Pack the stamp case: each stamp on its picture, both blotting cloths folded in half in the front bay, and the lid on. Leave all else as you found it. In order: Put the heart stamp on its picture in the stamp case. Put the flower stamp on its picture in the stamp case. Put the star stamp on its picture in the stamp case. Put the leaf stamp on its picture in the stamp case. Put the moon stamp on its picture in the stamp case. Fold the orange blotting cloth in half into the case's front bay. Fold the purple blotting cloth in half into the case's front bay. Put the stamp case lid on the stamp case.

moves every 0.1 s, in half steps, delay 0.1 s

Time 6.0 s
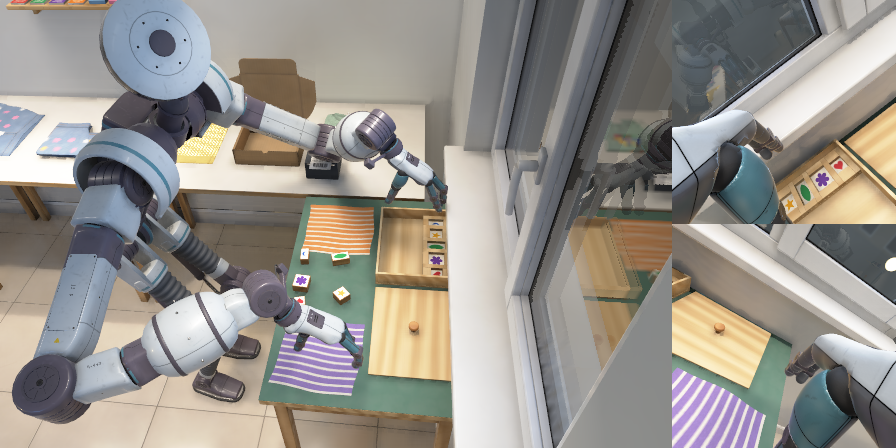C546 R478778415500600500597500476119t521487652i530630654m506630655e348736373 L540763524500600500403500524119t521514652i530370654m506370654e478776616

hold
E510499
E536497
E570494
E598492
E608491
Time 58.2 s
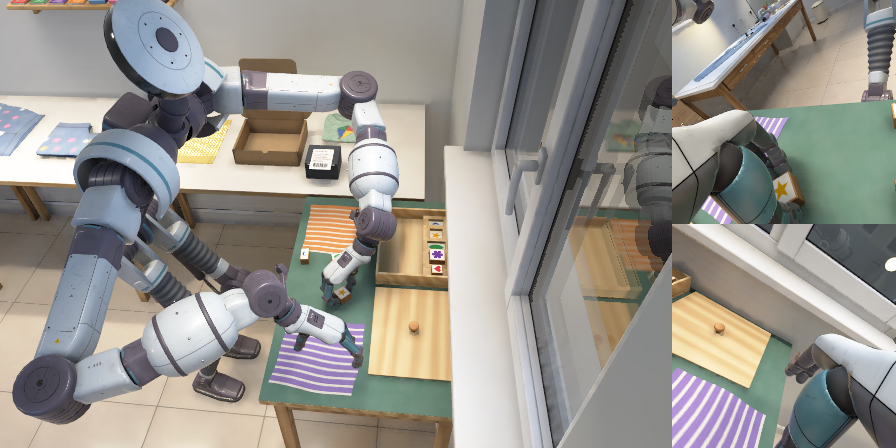C546 R478778415500600500597500476119t521487652i530630654m506630655e348736373 L485811483500600500581500558034t522471653i530417654m506417654e503722601

L498492500
L500478502
L501458504i500508498e502472508
L501444506e503462512
L504442507498492500500e501462522
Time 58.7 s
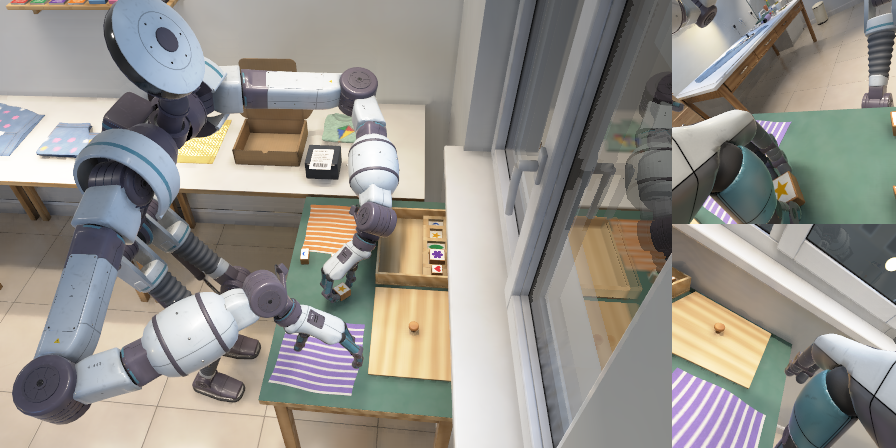C546 R478778415500600500597500476119t521487652i530630654m506630655e348736373 L485803484500600500581500558033t522471653i530418655m506417655e504717603

L506458509498478500500
L512470514496470501500
L513478517497466503500
L515480521495466503500e491480556
L516480523494466501500e489474556
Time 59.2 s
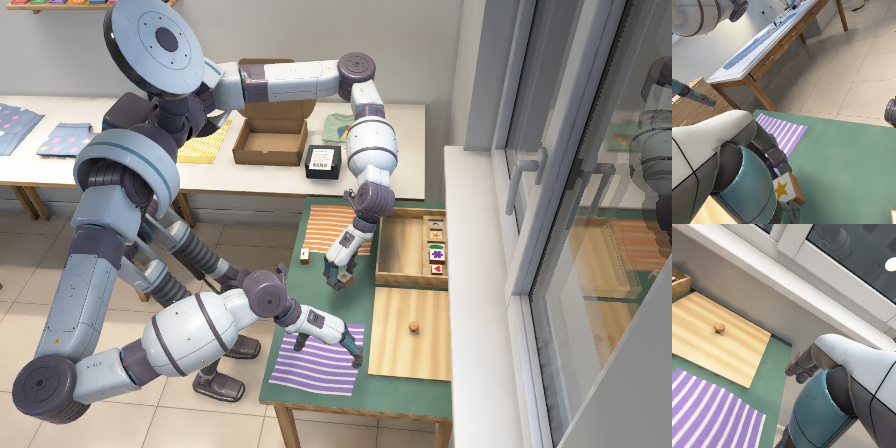C546 R478778415500600500597500476119t521487652i530630654m506630655e347736373 L488795488499600498564502577033t522471653i530418655m506417655e502711614

L519484526494466501500e487476557
L522484530496466501500
L525488533496466501500
L527486533494466501500
L527488534494466501500
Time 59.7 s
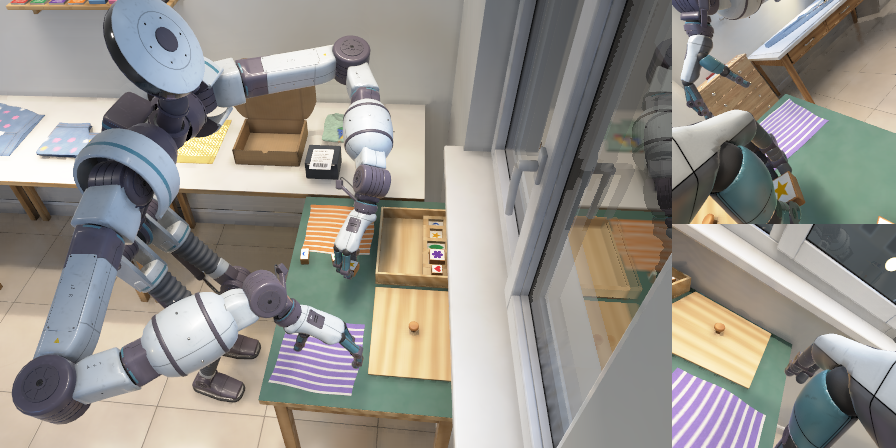C546 R478778415500600500597500476119t521487652i530630654m506630655e347736373 L494791495500600493538506592033t522471653i530418655m506417655e499705628

L527490534496466501500e481470550
L530492536496466501500e482464544
L530494536496466501500e481464542
L530496536496466501500e481470540
L530492536496466501500e481470538
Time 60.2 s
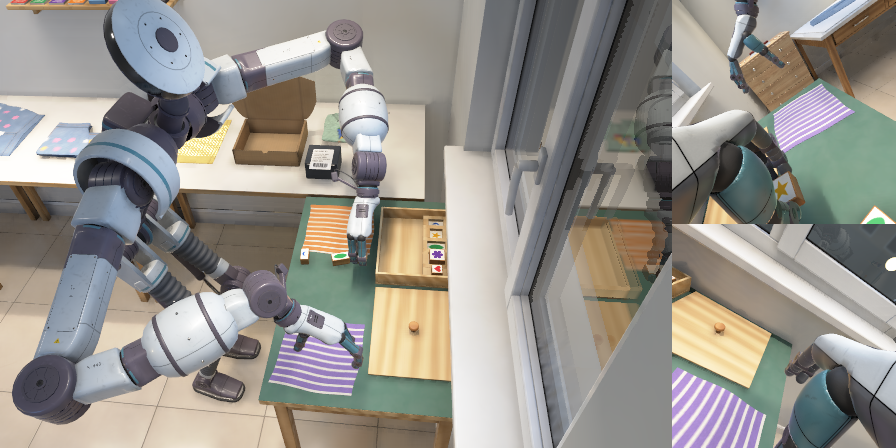C546 R478778415500600500597500476119t521487652i530630654m506630655e348736373 L501789504501599490508510599033t522471653i530418655m506417655e494697640

L528496536496468501500e480478536
L529496534496468501500e479490540
L531494532496466501500e479504540
L527502533496466501500e478524545
L529498532495466497500e475538547
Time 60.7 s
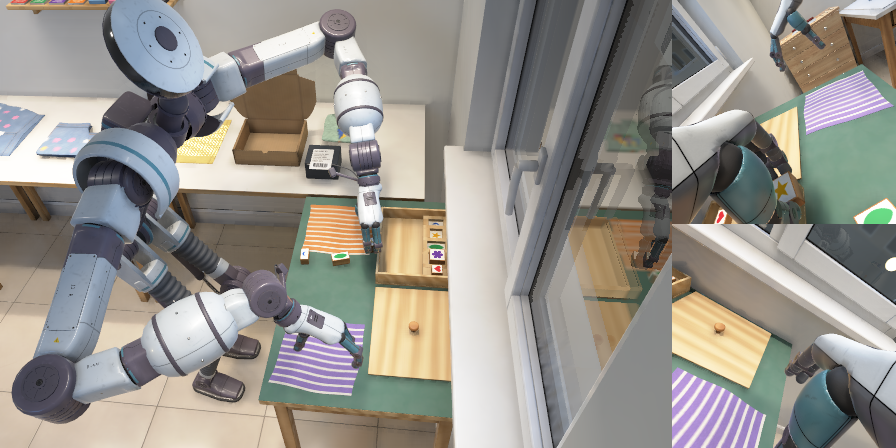C546 R478779415500600500597500476119t521487652i530630654m506630655e347736373 L509789512503599487479514597033t522471653i530418655m506417655e489696650

L529498532497466495500
L529502534497466495500
L533502533497466495500
L533502535495466495500
L533502535497466495500
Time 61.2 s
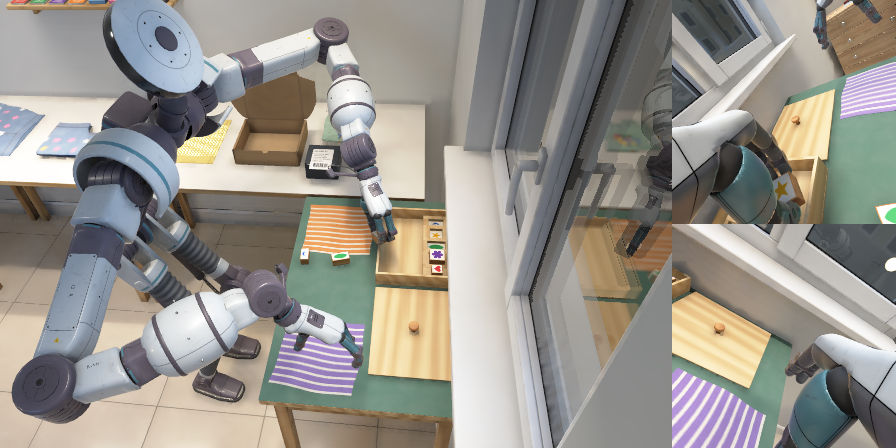C546 R478778415500600500597500476119t521487652i530630654m506630655e347736373 L517788521510598485452518586033t522471653i530418655m506417655e482708661

L533502535497464495500
L533500533497466495500e482528521
L535502534497466495500e486524518
L537504534497466495500e489524513
L537508534497466495500e490526509
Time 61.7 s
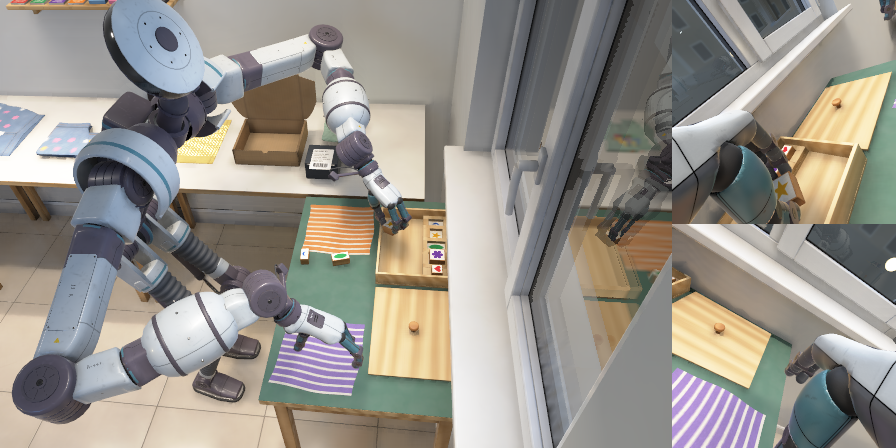C546 R478779415500600500597500476119t521487652i530630654m506630655e348736373 L526789530518597486429523567033t522471653i530418655m506417655e478715666

L539504532497466495500e495522503
L540506527497466495500e499522496
L541508523499466494500e506522490
L542504520499466494500e508520484
L542510520499466494500e512522481
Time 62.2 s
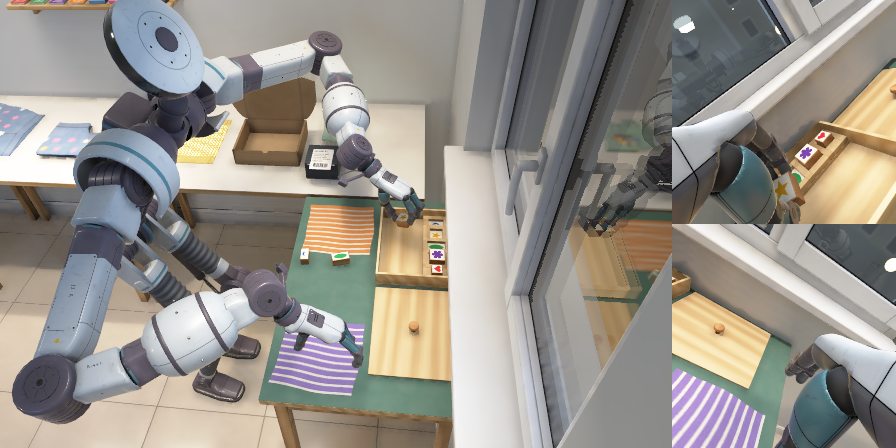C546 R478779415500600500597500476119t521487652i530630654m506630655e348736373 L537790537526596490414528542033t522471653i530418655m506417655e477721665

L543510516497466495500e515520476
L542512512497466495500
L548514504499468496500
L555522499500476498500
L558534494500486498500e521518462
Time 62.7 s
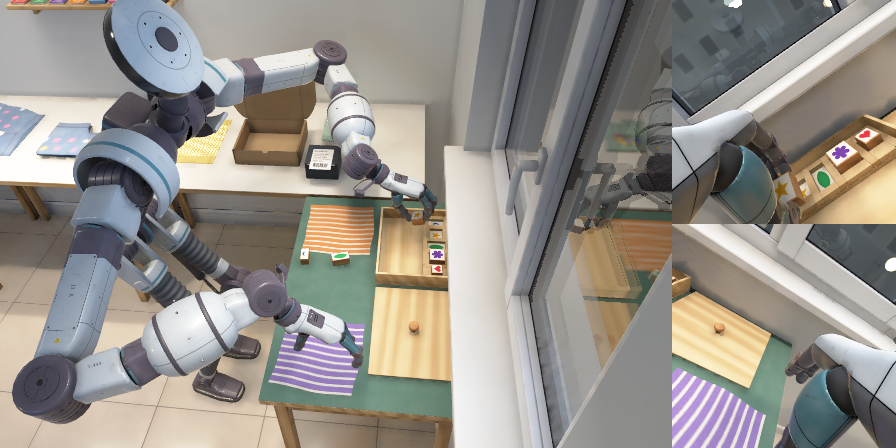C546 R478778415500600500597500476119t521487652i530630654m506630655e348736373 L550793540532595494407532516033t522471653i530418655m506417655e482726658

L554548495e517518469
L544546495
L533538494
L521520495
hold
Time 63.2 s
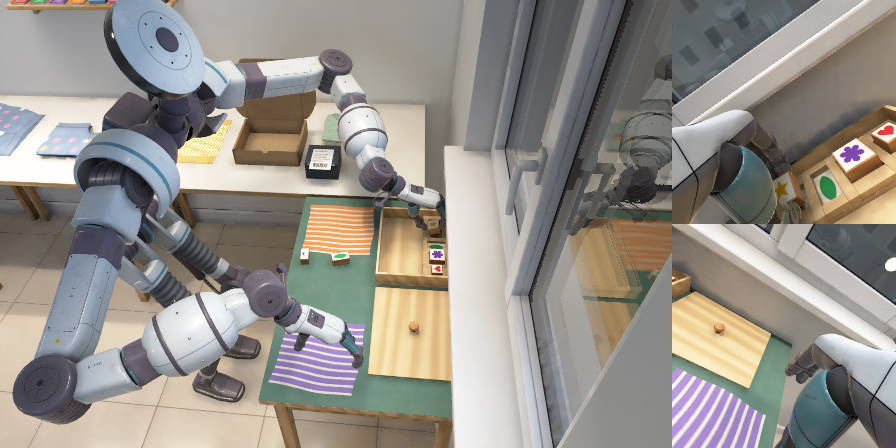C546 R478778415500600500597500476119t521487652i530630654m506630655e348736373 L560802539532595495406532514033t522471653i530418655m506417655e484730652

L501504498
hold
hold
hold
L500498500500498500500
hold
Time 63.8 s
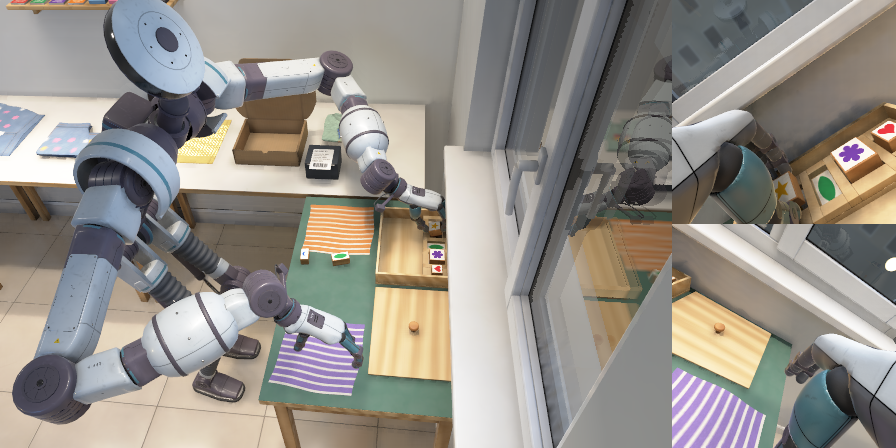C546 R478778415500600500597500476119t521487652i530630654m506630655e348736373 L560803538532595495406533514033t522471653i530418655m506417655e485731652

hold
L499502502502498500500
L499504502
L498506500500498500500
L500506500
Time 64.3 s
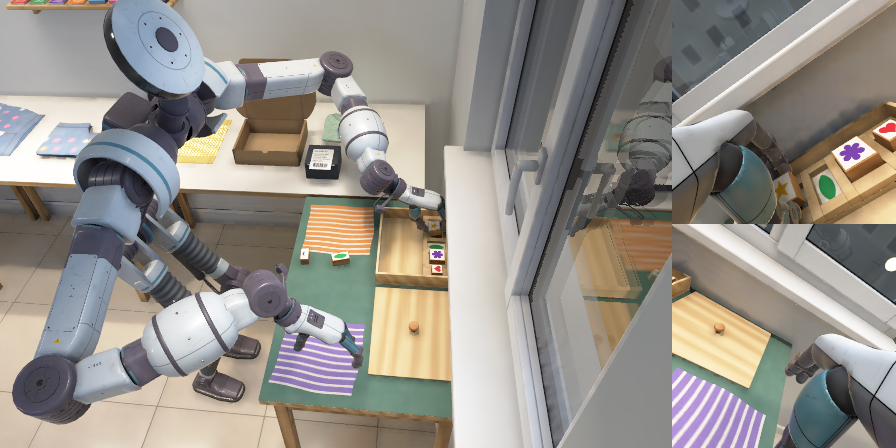C546 R478778415500600500597500476119t521487652i530630654m506630655e348736373 L560803539532595496406533512033t522471653i530418655m506417655e485731652

L500506500
hold
L500502500
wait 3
L502504500
hold
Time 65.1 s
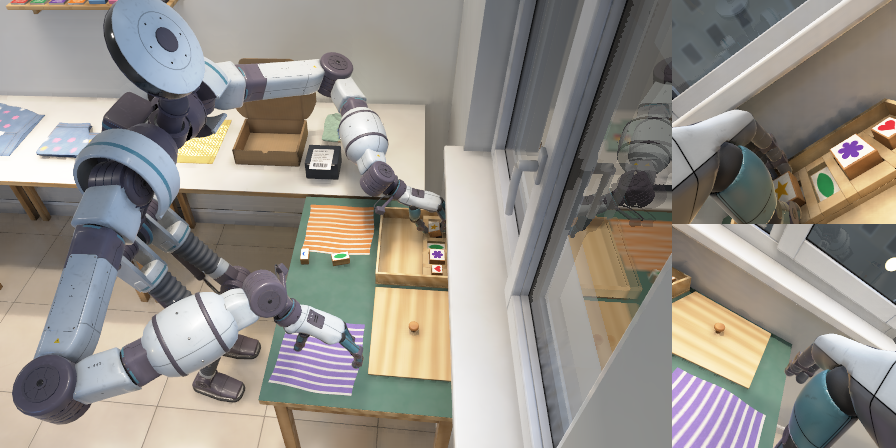C546 R478778415500600500597500476119t521487652i530630654m506630655e348736373 L560804539532595496406533512033t522471653i530418655m506417655e485732651

hold
L500500500
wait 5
Lt500494499i500504499m500502500
Lt500499500i500501500m500501500
Lt500501500i500499500m500499500
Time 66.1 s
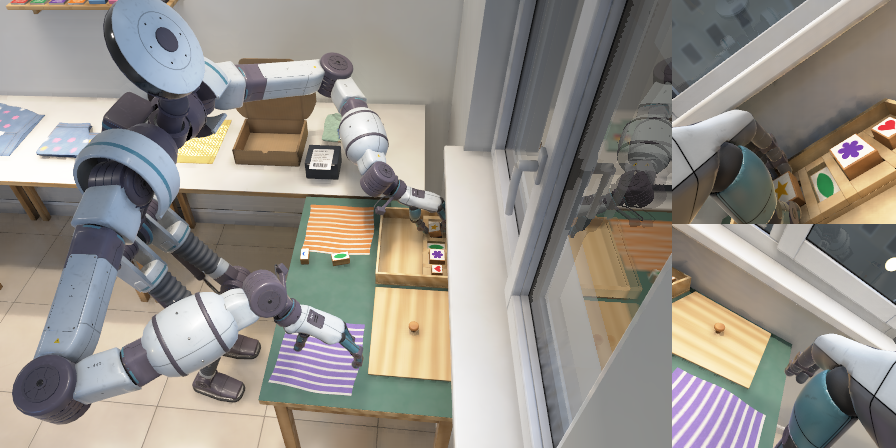C546 R478778415500600500597500476119t521487652i530630654m506630655e348736373 L560804538532595496406533512034t521471653i530417655m506417655e485732651

hold
Lt500501500i500499500m500499500
Lt500502500i500499500m500499500
Lt500505500i500496500m500495500
Lt500507500i500492499m500493499
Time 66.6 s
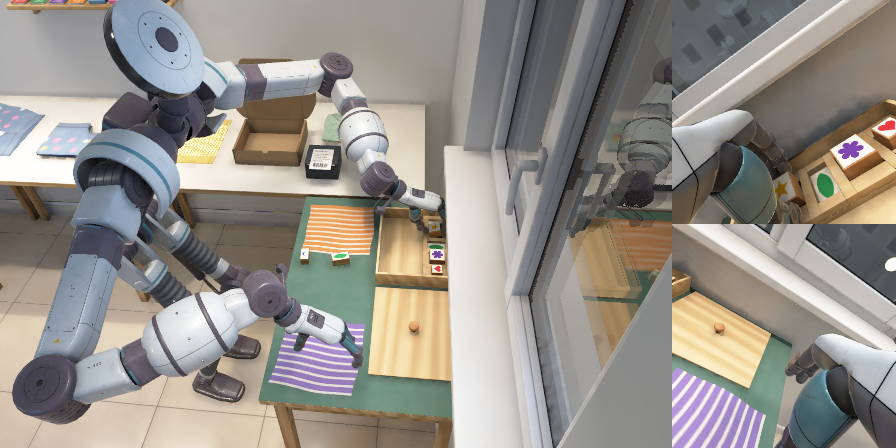C546 R478778415500600500597500476119t521487652i530630654m506630655e348736373 L560804538532595496406533512038t521473653i530414655m505414655e485732651

Lt500508500i500494499
Li500497500m500498500
Lt500506500
hold
Lt500505501
L500502500
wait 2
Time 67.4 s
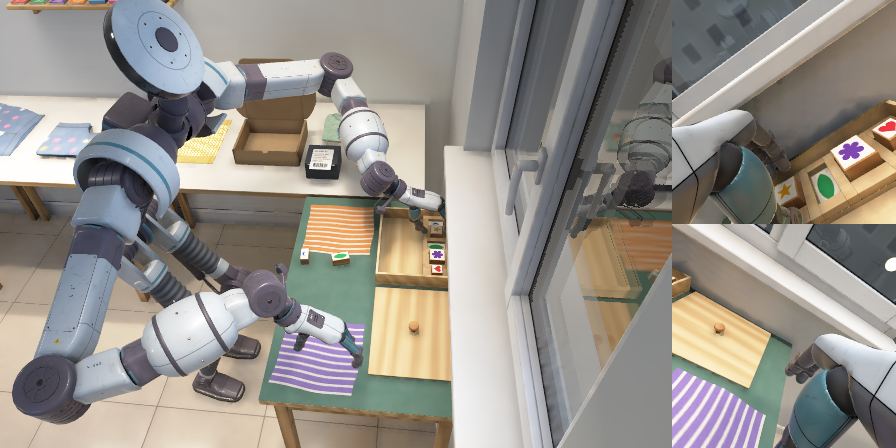C546 R478778415500600500597500476119t521487652i530630654m506630655e348736373 L560804538532595496406533512049t521478653i530408655m505409655e485732651

L494492501500500498500t500504501
L486480501499500494500
L477466499t500501500
L468460496500498498500t500496500
L461458493500496502500t500494500
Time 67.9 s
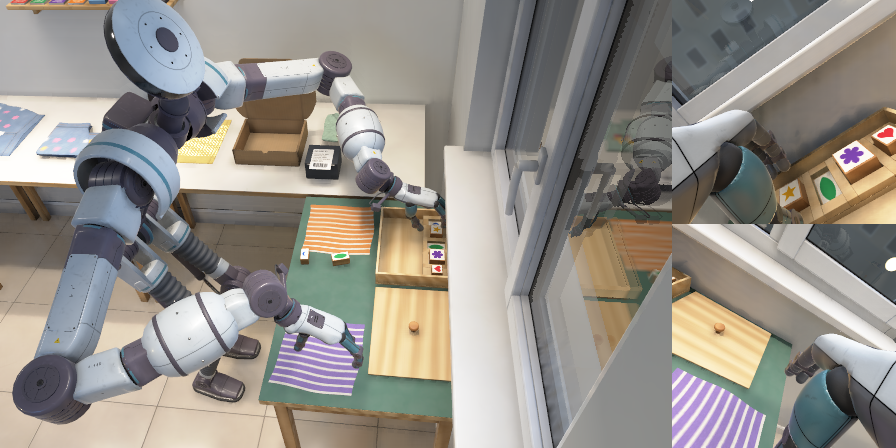C546 R478778415500600500597500476119t521487652i530630654m506630655e348736373 L556798538535594496407535511051t521480654i530408655m505409655e484731654

L459464492501496504500e504482501
L465474492501498504500
L473484492
L484494496
L496496499500500502500
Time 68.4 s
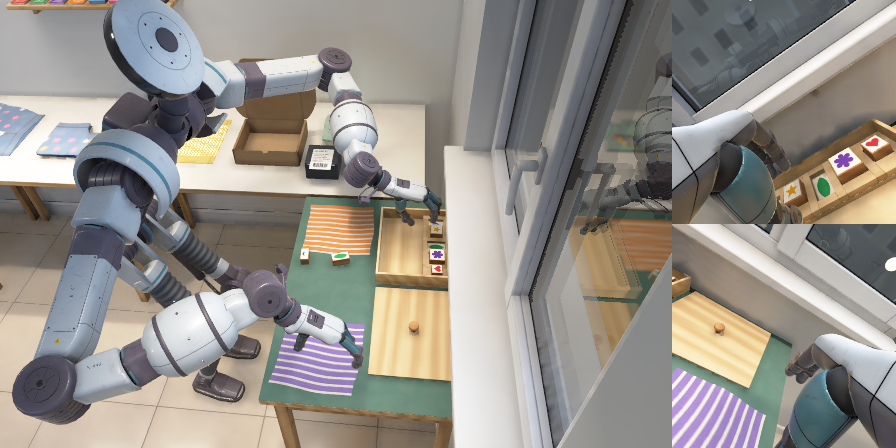C546 R478778415500600500597500476119t521487652i530630654m506630655e348736373 L548792536533594496406533510046t521476654i530408655m505409655e484729654

hold
hold
L486498495500498502500t500501500i500499500m500499500
L471494491501496504500t500504500i500496500m500495500
L451492485500494508500t500508500i500492500m500492500e509498485
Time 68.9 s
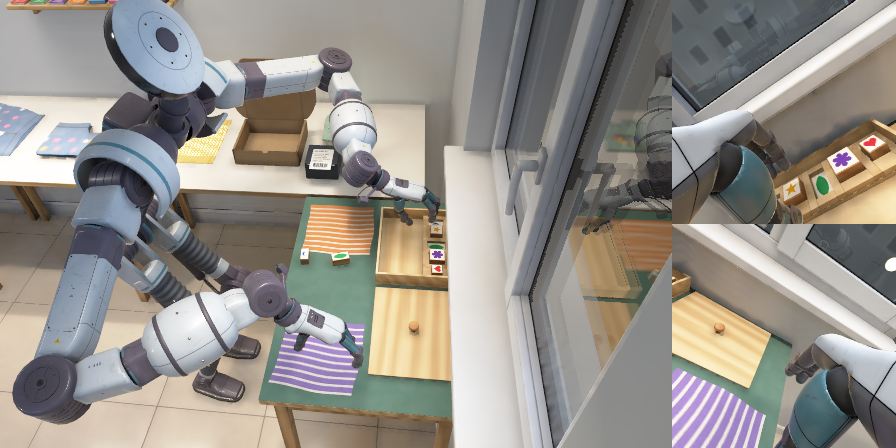C546 R478778415500600500597500476119t521487652i530630654m506630655e348736373 L546791536531595497405531509049t521477654i530407655m505407655e485729653

L437492480500492510500t500510500i500490500m500490500e512498481
L426492475501492512500t500509500i500491500m500491500e516502473
L419494473501492514500i500495500e518508467
L417496471501490514500e519510460
L416494469501490514500e521512453
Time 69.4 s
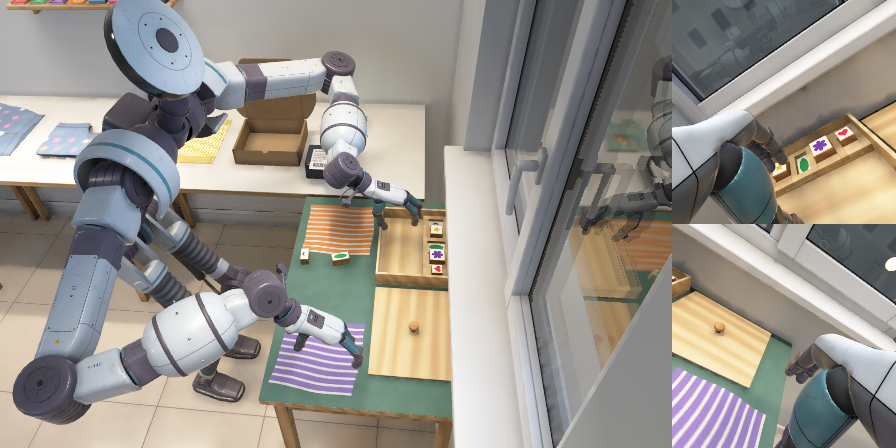C546 R478778415500600500597500476119t521487652i530630654m506630655e348736373 L527790530522598499402522502071t521488654i530396655m505396655e488730647

L416496469502490516500e522514449
L416502469502490516500e522518447
L417502471501490514500e518520446
L415508472501490514500e515526445
L417520471501490512500e513536443
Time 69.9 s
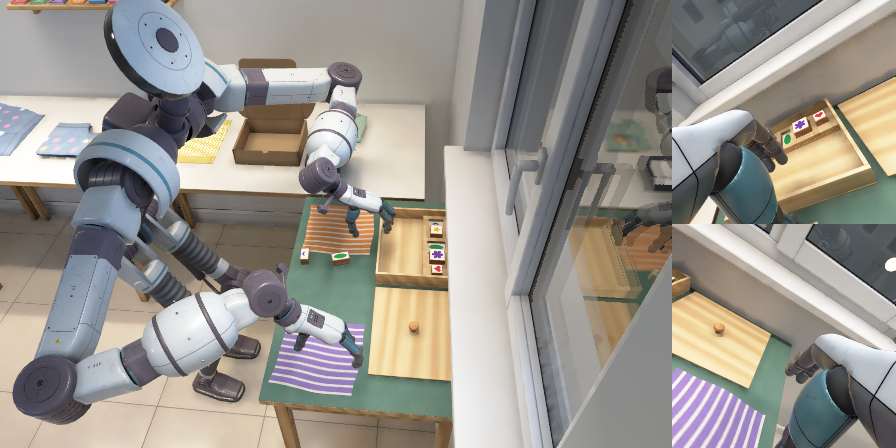C546 R478778415500600500597500476119t521487652i530630654m506630655e348736373 L505790523510599500401510493072t521488654i530396655m505395655e492735635

L421530472500490510500e508542442
L425544473501490512500e503550446
L434552475501490512500e506532449
L453564485500492510500e507514463
L476566494e502512483
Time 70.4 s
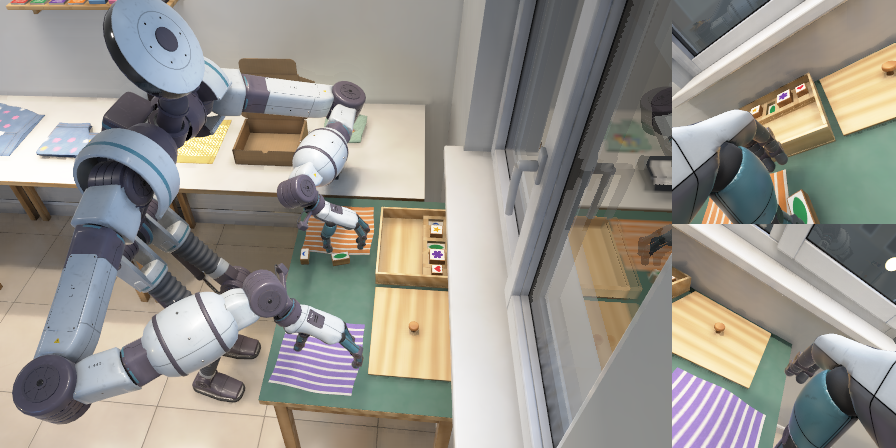C546 R478778415500600500597500476119t521487652i530630654m506630655e348736373 L487801517501600500401501484072t521488654i530396655m505395655e494743622

L492558500e495520497
L498542500500500502500e494518500
L500522500
hold
hold
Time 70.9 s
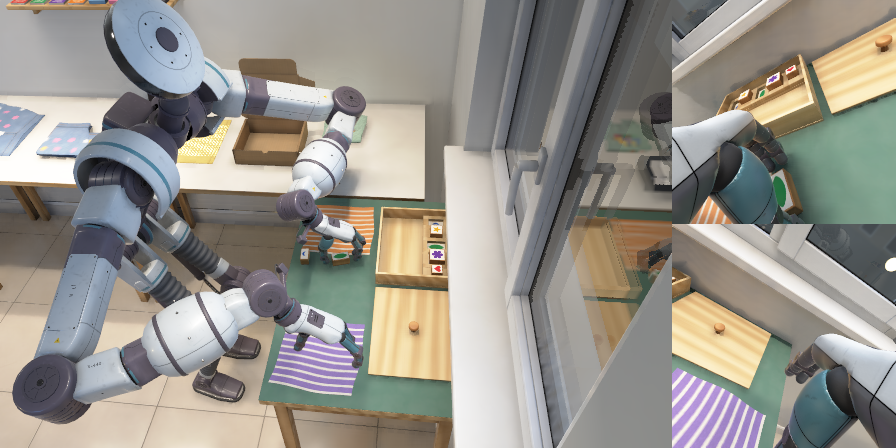C546 R478778415500600500597500476119t521487652i530630654m506630655e348736373 L486810517500600501401500484072t521488654i530396655m505395655e493746621

L500500500
hold
hold
L499500502t500498500i500503500m500504500
L497500505t500496500i500505500m500505500
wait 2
Li500501500m500501500
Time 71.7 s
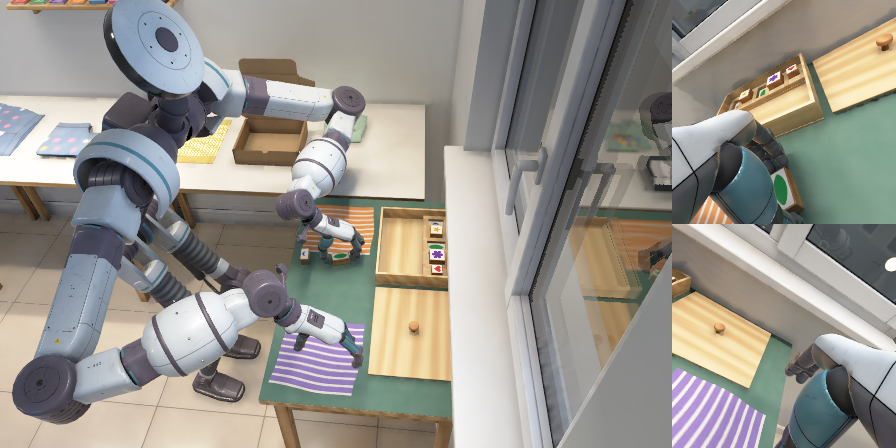C546 R478778415500600500597500476119t521487652i530630654m506630655e348736373 L486811518500600501401500484063t521484654i530401655m505400655e493747622

Lt500495499i500504499m500503499
Lt500499500i500502500m500502500
Lt500497500i500504500m500505500
Lt500496500i500504500m500505500
Li500505500m500505500
Lt500496500i500505500m500505500
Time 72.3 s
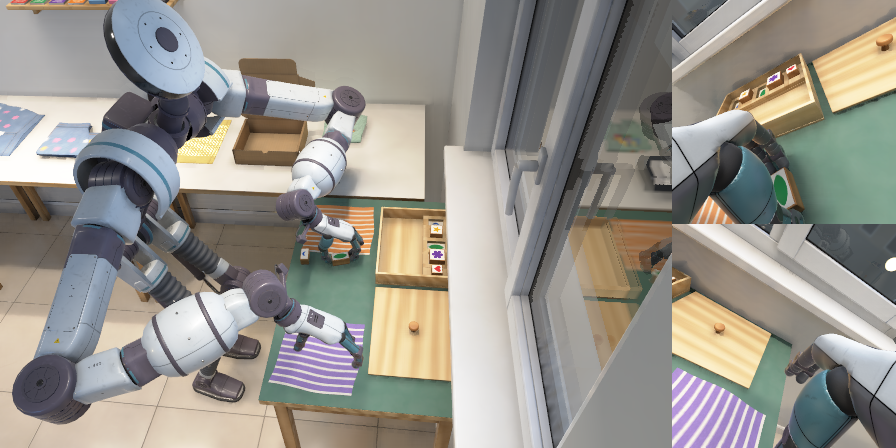C546 R478778415500600500597500476119t521487652i530630654m506630655e348736373 L486811518500600501401500484052t522479654i530407654m506406655e493747622

Lt500499500i500500501m500501500
Lt500495499i500502499m500501499
Lt500490498i500505499m500502499
Lt501488498i500507499m500504499
hold
Lt501488499i500508499m500505499
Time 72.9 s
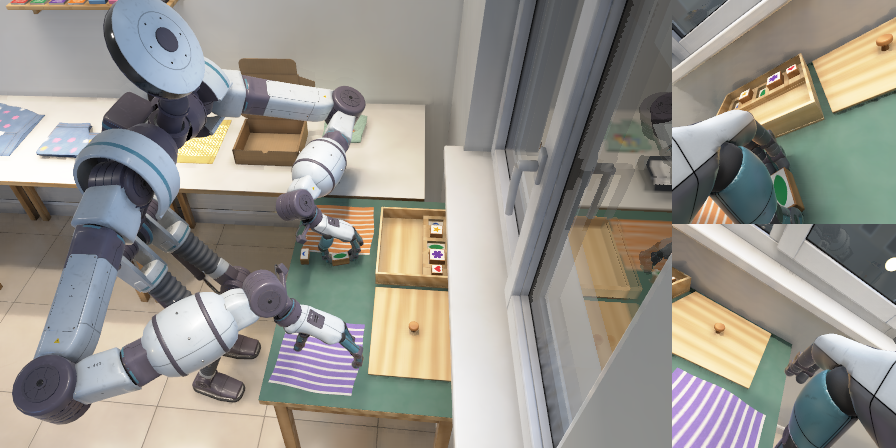C546 R478778415500600500597500476119t521487652i530630654m506630655e348736373 L486811518500600501401500484050t522477653i530408655m505407654e493747622

hold
hold
L500486502
L500470502
L502450501e509474502
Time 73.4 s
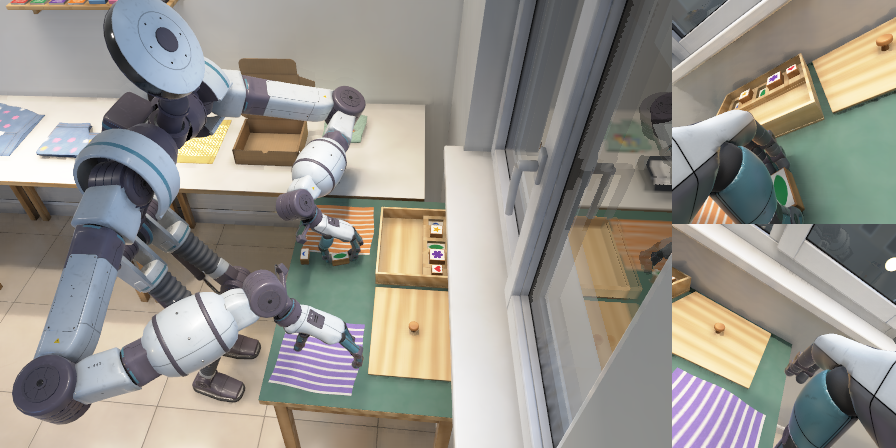C546 R478778415500600500597500476119t521487652i530630654m506630655e348736373 L486809518500600501401500484049t522477653i530408655m505407654e493745622

L509440502e518448500
L527438508500506494500e523420509
L545444516501510487500e515422525
L561452522500512484500e502438543
L568462526501512485500e492454551
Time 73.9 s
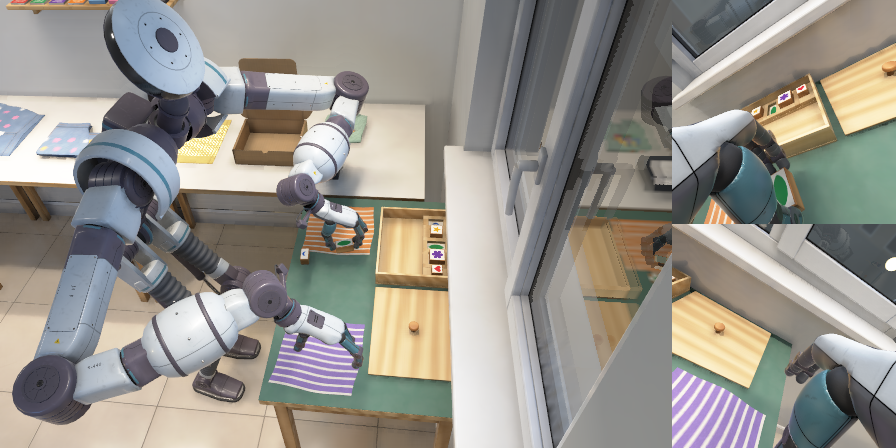C546 R478778415500600500597500476119t521487652i530630654m506630655e348736373 L492795520506600501401506488049t522477653i530408655m505407654e497730627

L573474527501512487500e488462552
L576484522501510487500e485468549
L579494520501510485500e484478545
L583496519499510486500e481496546
L582504515499510488500
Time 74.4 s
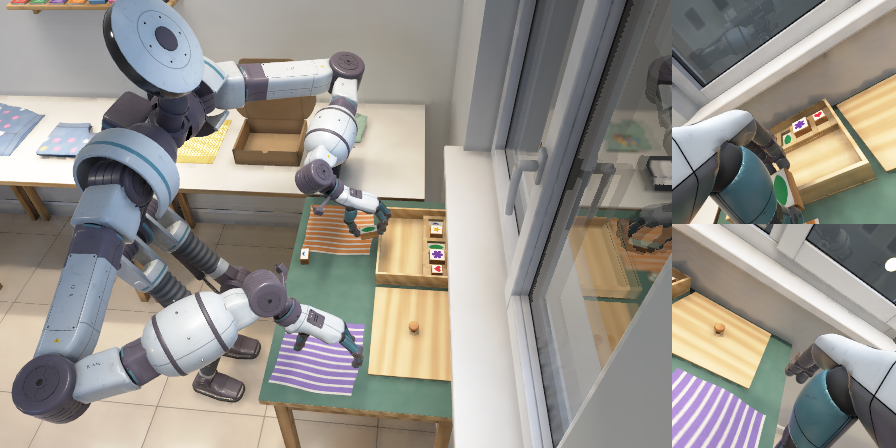C546 R478778415500600500597500476119t521487652i530630654m506630655e347736373 L512790525518598501402518498049t522477653i530408655m505407654e493723639

L583504510499510488500
L584502508499510486500e490492525
L582504506499510486500e491492523
L583504504499510486500e492494518
L583506504499510488500e493498514
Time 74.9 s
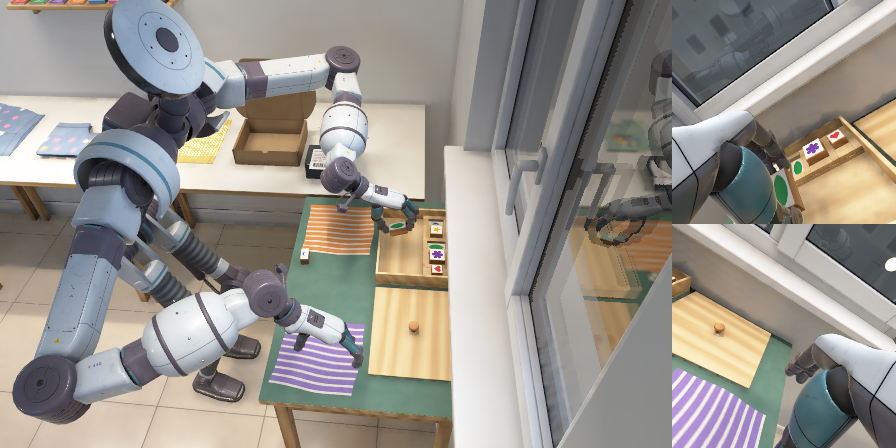C546 R478778415500600500597500476119t521487652i530630654m506630655e348736373 L534790528528596499404528507049t522477653i530408655m505407654e491722645

L583516502498508490500e497504505
L578528499498506492500e501510496
L566542494e503518487
L551546491e506522482
L537544493e504522483
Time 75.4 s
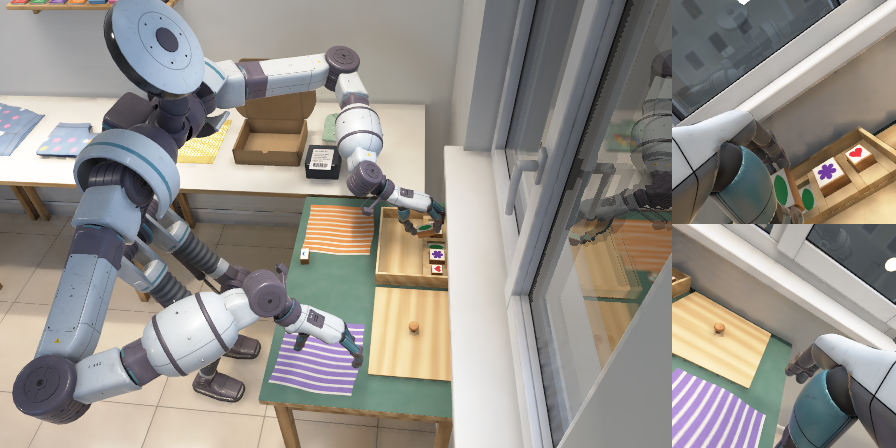C546 R478778415500600500597500476119t521487652i530630654m506630655e348736373 L553796528533594497407533512049t522477653i530408655m505407654e491724643

L523534494e503518487
L514516497
hold
hold
hold
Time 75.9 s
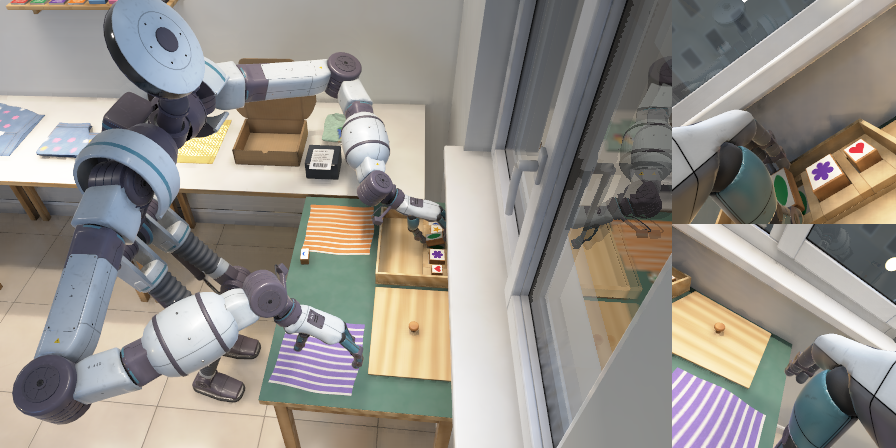C546 R478778415500600500597500476119t521487652i530630654m506630655e348736373 L558802527534594497407534512049t522477653i530408655m505407654e492727641

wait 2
L500500498
L501500496500502500500
L500500494
L501502496
L500506498
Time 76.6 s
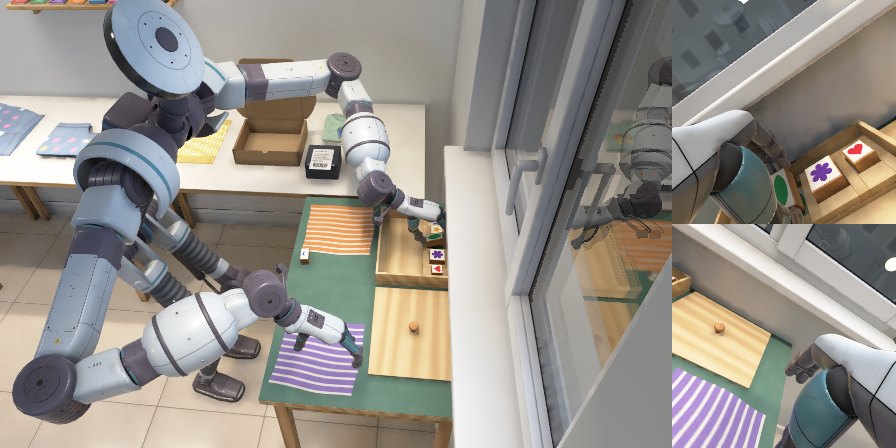C546 R478778415500600500597500476119t521487652i530630654m506630655e348736373 L558802526534594496407534513049t522477653i530408655m505407654e492727640

L500508500
L500508500
hold
L500506500
hold
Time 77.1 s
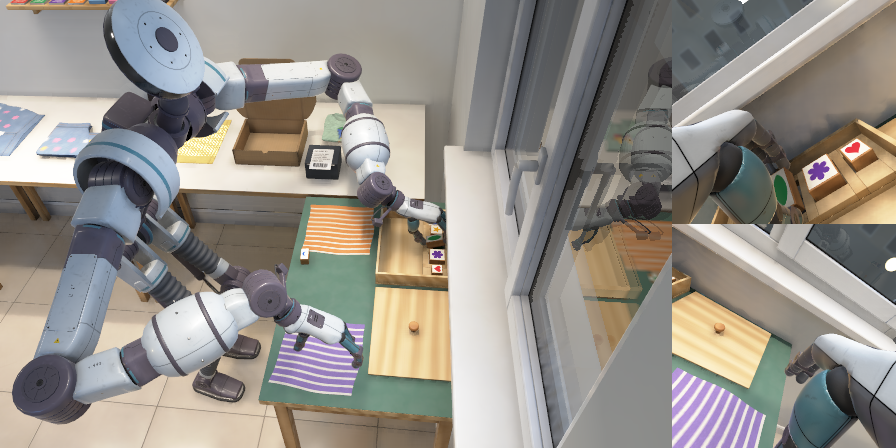C546 R478778415500600500597500476119t521487652i530630654m506630655e348736373 L558803526534594496407534513049t522477653i530408655m505407654e492728640

L500500500
hold
hold
hold
hold
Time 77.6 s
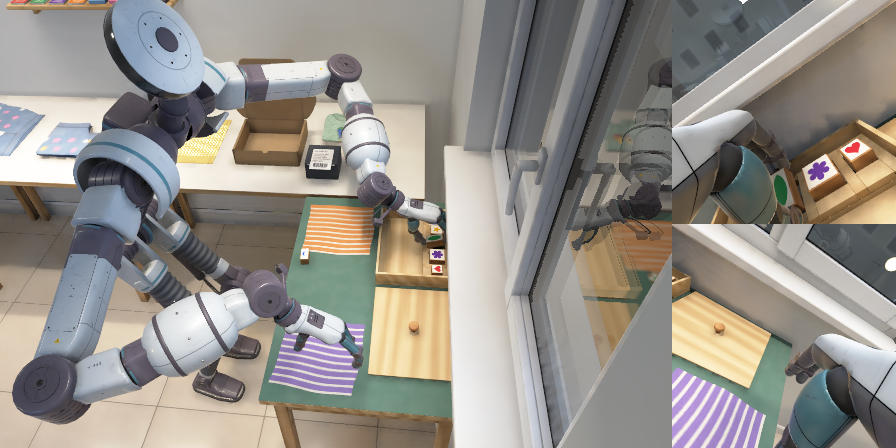C546 R478778415500600500597500476119t521487652i530630654m506630655e348736373 L558803526534594496407534513049t522477653i530408655m505407654e492728640

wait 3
L500502500
L500502502
hold
hold
Lt499489498m501505499
hold
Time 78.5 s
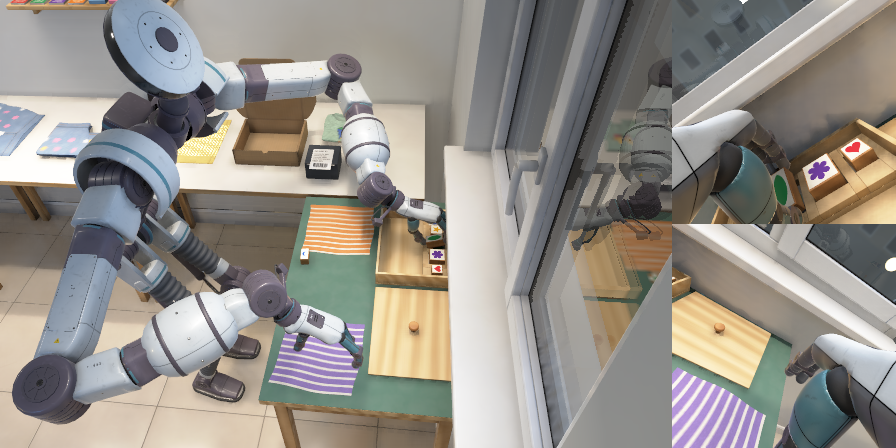C546 R478778415500600500597500476119t521487652i530630654m506630655e348736373 L558803526534594496407534513049t522477653i530408655m505407655e492728640

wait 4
Lt501492499i500505499m500503499
Lt500498500i500502500m500501500
Lt500501500i500499500m500499500
hold
Li500499500m500499500
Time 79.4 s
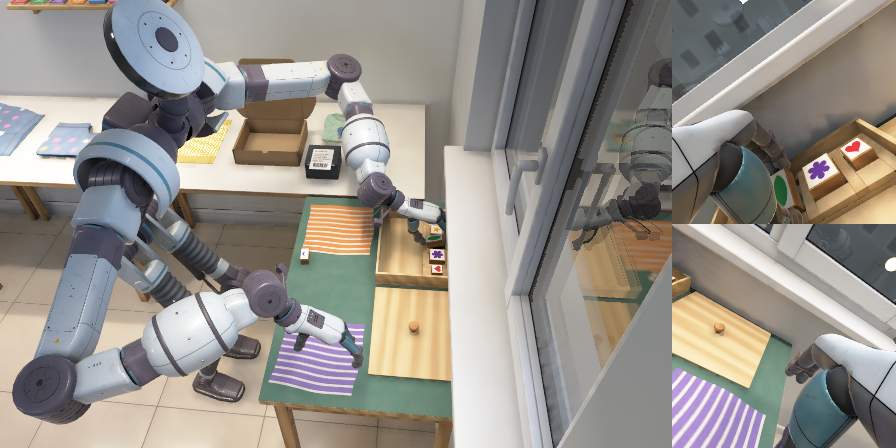C546 R478778415500600500597500476119t521487652i530630654m506630655e348736373 L558804526534594496407534513052t521479653i530407655m506406655e492728640

Lt500501500i500499500m500499500
Lt500503500i500496500m500497500
Lt500505500i500495500m500496500
Lt501503500
Lt501501500
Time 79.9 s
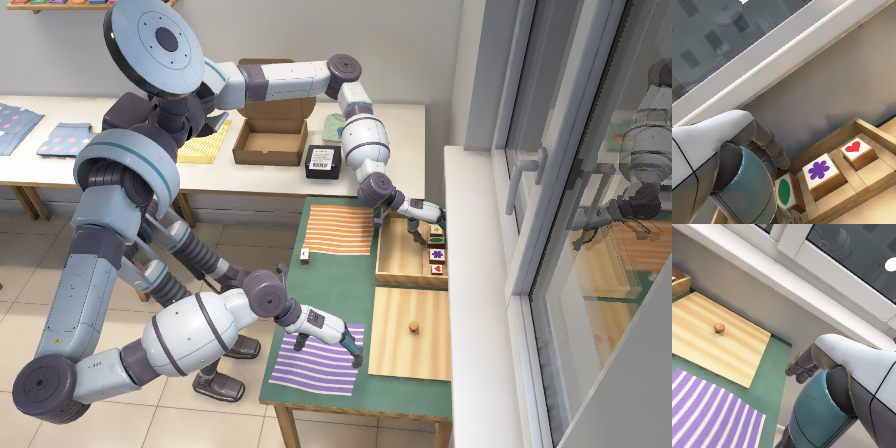C546 R478778415500600500597500476119t521487652i530630654m506630655e348736373 L558804526534594496407534513060t521483653i530403655m506403655e492728640

hold
Lt500499500
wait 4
L492488502498500499500
L483474504
L468462512498500500500
L457458519501500506500e491474529
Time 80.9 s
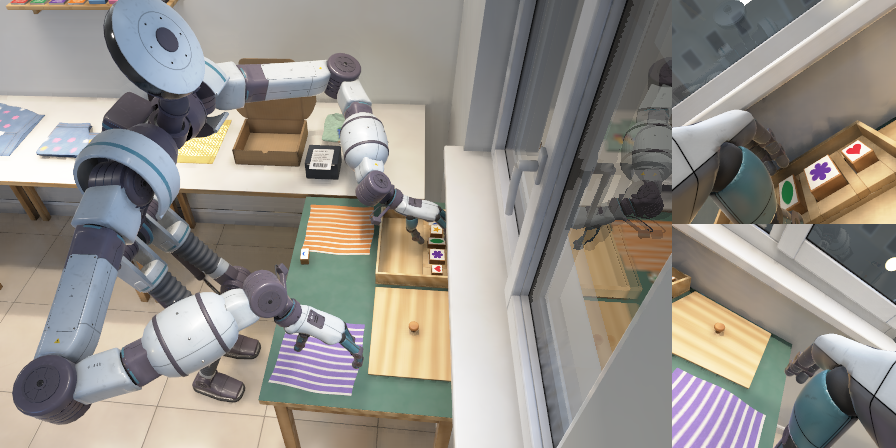C546 R478778415500600500597500476119t521487652i530630654m506630655e348736373 L556800527534594495407535512060t521482653i530402655m506402655e490727643

L448458529502500510500e487466538
L442460541501500514500e479464548
L442468556502502518500e468466563
L447474569503506520500e460464572
L454482571503506520500e456468571
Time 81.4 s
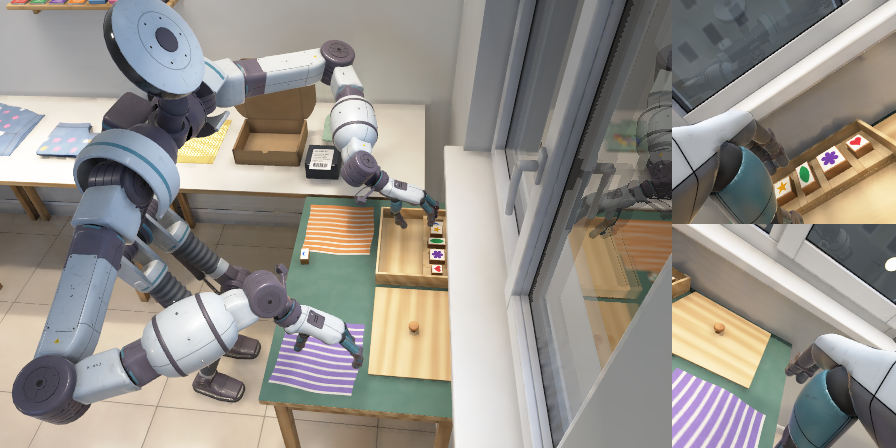C546 R478778415500600500597500476119t521487652i530630654m506630655e347736373 L542791537525597496404525514060t521482653i530402655m506402655e484718657

L463488565502504516500e456474562
L474492552503504512500
L483502539502504510500
L491502521
hold
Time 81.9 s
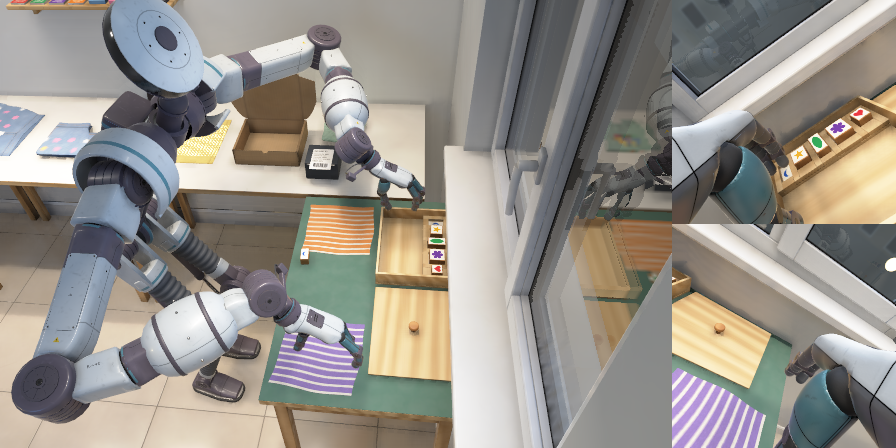C546 R478778415500600500597500476119t521487652i530630654m506630655e347736373 L534789551514599497403515518060t521482653i530402655m506402655e475714669

hold
hold
R500494500 L500494498e500510500
R500482500e501476496 L501480498e490528502
R502466500500500498500e499452496 L501464498e481536505
